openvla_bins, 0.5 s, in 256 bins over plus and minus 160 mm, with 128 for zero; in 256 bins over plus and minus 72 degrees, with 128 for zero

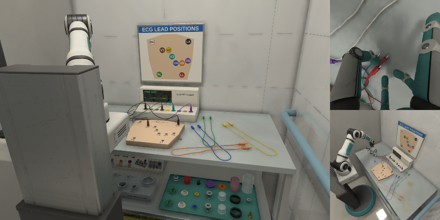R -428 47 1406, 3 94 35, 4 -35 93, 40, tips 0 -28 133, 113 -37 129, 17 23 133, -16 22 132, -113 -37 129. Base. Camera 570, -3 -94 -35

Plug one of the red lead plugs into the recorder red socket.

124 141 134 128 128 128 51 128 133 128 128 128 128 126 125 128 130 125 128 128 128 128 128 128 128
